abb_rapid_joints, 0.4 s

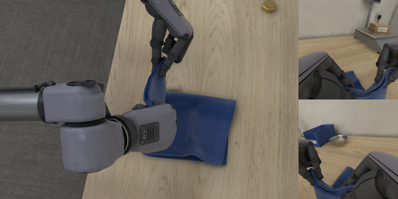R joints 14 -11 93 33 -76 3, 531 -40 135, -18 66 -73, 97 23 -3, 0, tips 13 37 126, 21 51 126, 5 45 63, -12 43 56, -28 40 51. L joints 14 -9 94 35 -76 3, 532 51 136, -17 -66 -73, -97 23 2, 0, tips 12 -38 126, 21 -53 126, 5 -45 63, -12 -43 56, -28 -40 51. Torso joints 648. Base. Camera 630 -520 918, -12 53 -84, 98 18 -2
T_ROB_R: MoveAbsJ [13.9,-10.6,93.2,33.0,-75.9,3.0], vmax, fine, tool0;
T_ROB_R: g_MoveTo 0.0;
T_ROB_R: Set_thumb [12.9,37.2,125.8];
T_ROB_R: Set_index [20.8,51.4,125.9];
T_ROB_R: Set_middle [5.0,45.1,62.8];
T_ROB_R: Set_ring [-11.8,42.8,55.6];
T_ROB_R: Set_little [-27.7,40.1,50.8];
T_ROB_L: MoveAbsJ [14.1,-8.8,93.5,34.6,-76.1,3.0], vmax, fine, tool0;
T_ROB_L: g_MoveTo 0.0;
T_ROB_L: Set_thumb [12.1,-37.9,126.2];
T_ROB_L: Set_index [20.9,-53.0,126.4];
T_ROB_L: Set_middle [5.0,-45.3,62.9];
T_ROB_L: Set_ring [-11.8,-43.2,55.7];
T_ROB_L: Set_little [-27.7,-40.0,51.1];
Set_torso [648.3];
Set_base [0.0,0.0,0.0];

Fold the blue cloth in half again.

T_ROB_R: MoveAbsJ [24.4,-9.4,79.0,32.1,-75.6,5.4], vmax, fine, tool0;
T_ROB_R: g_MoveTo 0.1;
T_ROB_R: Set_thumb [16.6,55.6,119.8];
T_ROB_R: Set_index [19.9,38.1,120.4];
T_ROB_R: Set_middle [5.0,45.1,62.7];
T_ROB_R: Set_ring [-11.6,42.5,55.8];
T_ROB_R: Set_little [-27.5,40.2,50.7];
T_ROB_L: MoveAbsJ [24.5,-8.1,79.4,33.3,-76.0,5.0], vmax, fine, tool0;
T_ROB_L: Set_thumb [16.5,-58.1,120.1];
T_ROB_L: Set_index [20.0,-36.0,119.7];
T_ROB_L: Set_middle [5.0,-45.1,63.6];
T_ROB_L: Set_ring [-11.7,-43.3,55.7];
T_ROB_L: Set_little [-27.5,-40.2,51.9];
Set_base [0.1,0.0,0.0];
